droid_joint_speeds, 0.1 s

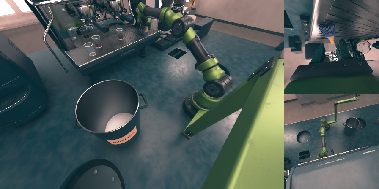R joints 8 55 2 39 -63 67 45, 668 -214 244, 43 -64 -64, 83 56 0, 46. Camera 33 449 538, 43 -42 -80, -70 -72 0

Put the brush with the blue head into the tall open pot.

[0.04, 0.14, 0.01, -0.18, 0.02, 0.01, -0.07, 0.52]
